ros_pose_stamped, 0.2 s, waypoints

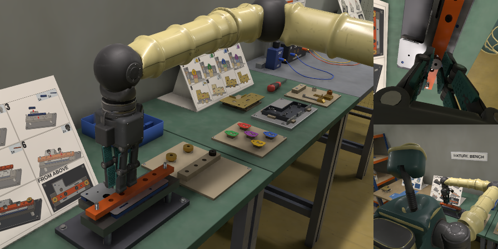R 669 172 132, -1 0 -100, -100 7 1, 17. Camera 186 718 594, 47 -77 -42, -84 -54 5
pose: {position: {x: 0.6689, y: 0.1715, z: 0.1324}, orientation: {x: 0.682, y: -0.731, z: -0.002, w: 0.005}}
gripper: {position: 0.0166}

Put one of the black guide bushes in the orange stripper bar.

pose: {position: {x: 0.6692, y: 0.1698, z: 0.1285}, orientation: {x: 0.684, y: -0.730, z: -0.002, w: 0.006}}
gripper: {position: 0.0000}
